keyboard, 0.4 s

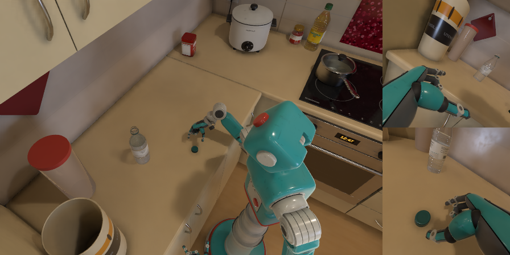R 21 884 621, -13 87 -48, -96 0 27, 35, tips 10 0 82, 10 62 83, 4 29 49, -7 26 44, -14 26 39. L 17 858 182, -18 11 98, 98 -4 18, 47, tips 10 8 81, 10 -69 82, 4 -28 49, -7 -26 44, -14 -26 40. Camera 933, 0 79 61, 100 0 0

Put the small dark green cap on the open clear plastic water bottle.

R> a1 f14 s10
